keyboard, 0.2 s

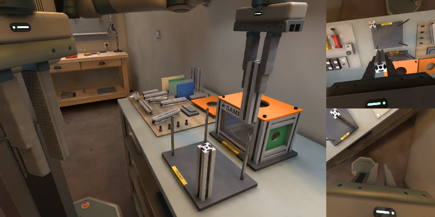R -152 149 192, 0 100 0, -32 0 -95, 20. L 211 136 427, 0 100 0, -41 -1 91, 30. Base. Camera 422, -1 41 91, 100 3 0

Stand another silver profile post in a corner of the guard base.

L> a1 f9 s15 e1 x12
